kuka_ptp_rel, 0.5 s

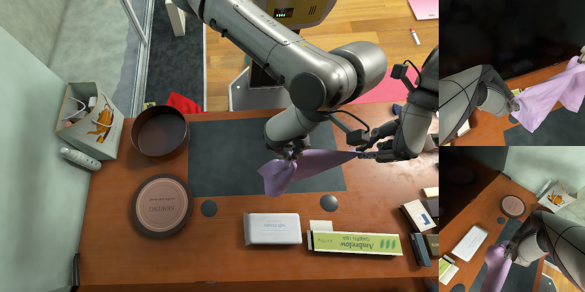R joints 117 41 -101 57 -76 99 -54, 719 -134 351, 16 30 -94, 1 -95 -30, 0, tips 17 40 134, 18 55 135, 7 48 68, -11 47 60. L joints 92 56 -68 85 -96 59 -118, 706 55 304, -1 -41 -91, -100 0 1, 0, tips 17 -42 135, 18 -57 136, 7 -49 68, -11 -47 60. Torso joints 610. Camera 882 -266 856, -36 -5 -93, 3 100 -7

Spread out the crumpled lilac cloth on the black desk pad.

R: PTP_REL {A1 -2.51, A2 -5.79, A3 -1.16, A4 -7.85, A5 -2.98, A6 -2.99, A7 -3.27}
L: PTP_REL {A1 2.89, A2 -4.18, A3 -1.43, A4 -13.09, A5 1.07, A6 4.52, A7 -12.21}
